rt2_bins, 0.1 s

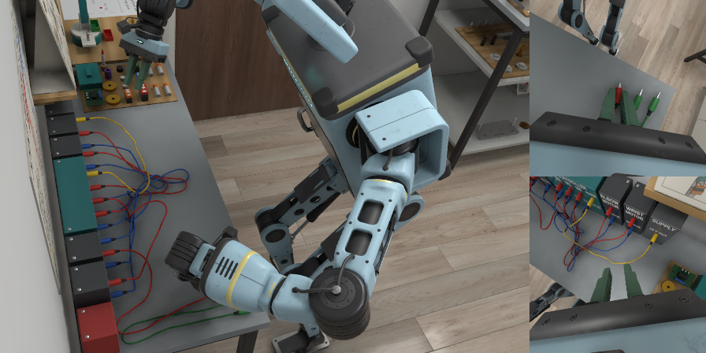R 482 -275 182, 38 34 -86, 67 -74 0, 23. L 383 259 21, -48 -11 -87, -25 97 1, 11. Base. Camera 668 898 1110, -32 -62 -72, -94 33 13

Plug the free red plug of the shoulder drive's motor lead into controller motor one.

0 128 128 128 128 128 128 202 129 127 141 128 128 153 255 128 128 128
